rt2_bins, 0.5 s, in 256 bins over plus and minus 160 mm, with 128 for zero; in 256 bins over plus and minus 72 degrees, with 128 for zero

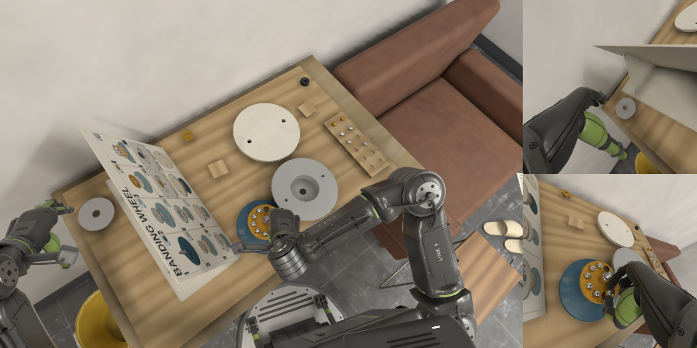R 364 69 79, 0 0 -100, 92 -39 0, 4, tips 17 33 107, 19 58 109, 7 45 63, -10 43 56, -22 42 50. L 450 522 220, 0 -1 -100, -100 9 0, 96, tips 15 12 123, 21 -106 124, 4 -106 125, -13 -107 122, -28 -104 102. Base. Camera 201 222 904, 37 -19 -91, -30 -95 8

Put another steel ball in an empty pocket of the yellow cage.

0 128 127 128 128 128 128 255 128 128 128 128 128 128 128 128 128 128 128 128 128 128 128 128 128 128 128 128 128 0 128 128 128 128 128 128 128 128 128 128 128 128 128 128 128 128 128 128
